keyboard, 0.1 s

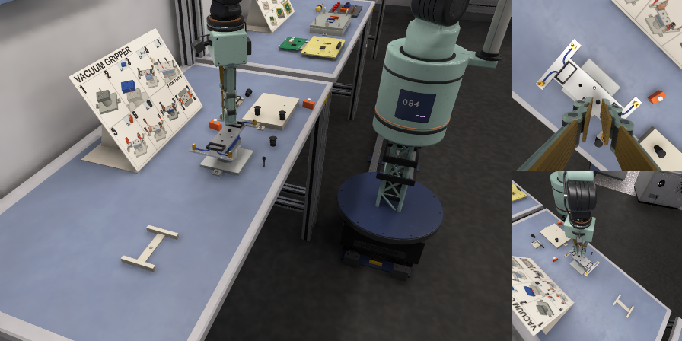R -74 543 1005, 0 100 0, -25 0 97, 17. Base. Camera 682, 0 59 81, 100 0 0

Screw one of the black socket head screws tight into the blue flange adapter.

> f4 q2
